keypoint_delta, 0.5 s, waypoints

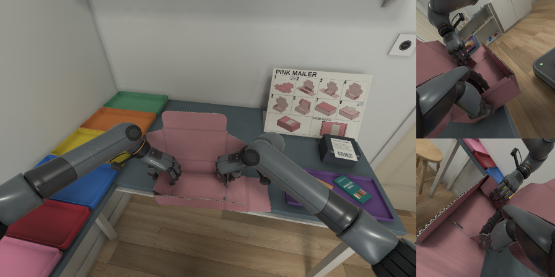R 65 571 436, 2 98 20, -99 -1 12, 0, tips 17 36 123, 24 49 124, 6 52 125, -13 54 121. L -153 578 436, 3 100 2, -100 2 9, 34, tips 16 -21 124, 26 -70 124, 6 -72 125, -15 -70 121. Base. Head 9 41. Camera 1403, 0 66 75, 100 0 0

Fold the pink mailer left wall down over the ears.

R500501502501500500501500500t506528487i499485493m500490495r501494497 L488513502510498495480501498t501492499i500503501m500509499r500500499 B500500500 E500500
